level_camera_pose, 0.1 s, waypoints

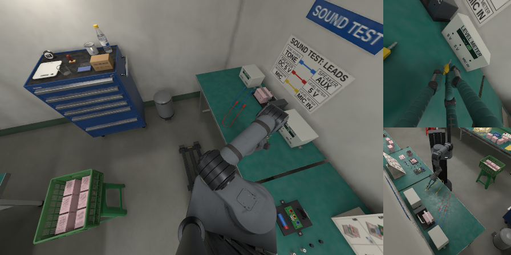R 508 790 404, 75 51 43, 44 -86 25, 17. Base. Camera 849, 0 85 53, 100 0 0
R627697351575551543544414525017 B500500500

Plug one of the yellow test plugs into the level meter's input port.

R641696346582550527548414516000
